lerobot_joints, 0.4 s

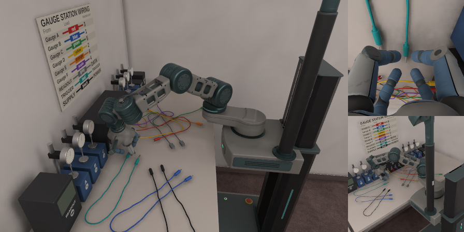R joints 11 -58 54 62 58 73 40, 591 168 907, -2 -38 -93, 67 -69 27, 33, tips 0 -26 158, 26 0 158, 0 26 157, -26 0 158. Torso joints 592. Base. Camera 287 956 1566, 11 -85 -52, -99 -13 0
{"j1.pos": 11.4, "j2.pos": -57.6, "j3.pos": 53.9, "j4.pos": 62.4, "j5.pos": 57.6, "j6.pos": 73.2, "j7.pos": 40.1, "grip.pos": 20, "thumb_x.pos": 0.0, "thumb_y.pos": -25.9, "thumb_z.pos": 157.6, "index_x.pos": 26.1, "index_y.pos": 0.0, "index_z.pos": 157.7, "middle_x.pos": 0.0, "middle_y.pos": 25.8, "middle_z.pos": 157.4, "ring_x.pos": -26.0, "ring_y.pos": 0.0, "ring_z.pos": 157.5, "t1.pos": 591.6, "forward.pos": 0.0, "left.pos": 0.0, "turn_left.pos": 0.0}

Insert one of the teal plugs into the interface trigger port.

{"j1.pos": 11.9, "j2.pos": -58.1, "j3.pos": 54.8, "j4.pos": 61.8, "j5.pos": 57.0, "j6.pos": 73.1, "j7.pos": 40.8, "grip.pos": 20, "thumb_x.pos": 0.0, "thumb_y.pos": -24.9, "thumb_z.pos": 157.6, "index_x.pos": 24.1, "index_y.pos": 0.0, "index_z.pos": 157.7, "middle_x.pos": 0.0, "middle_y.pos": 24.8, "middle_z.pos": 157.4, "ring_x.pos": -25.0, "ring_y.pos": 0.0, "ring_z.pos": 157.5, "t1.pos": 591.5, "forward.pos": 0.1, "left.pos": 0.0, "turn_left.pos": 0.0}
